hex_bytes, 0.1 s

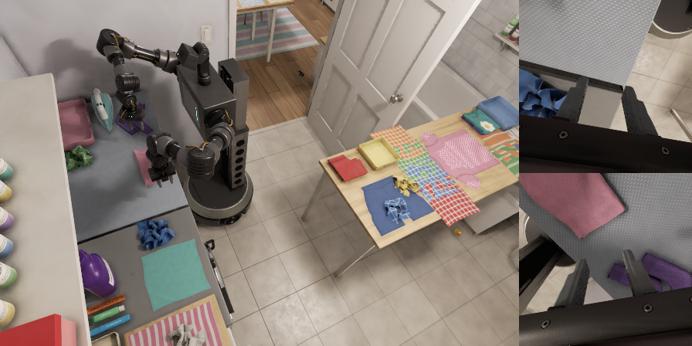R -545 1226 1083, 0 100 0, -100 0 0, 44. L -337 1235 752, 0 100 0, 89 0 47, 44. Base. Camera 2238, 8 83 56, 100 -9 0

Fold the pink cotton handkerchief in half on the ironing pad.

8008008008008008009937FA8017F880080080098D8018008A9
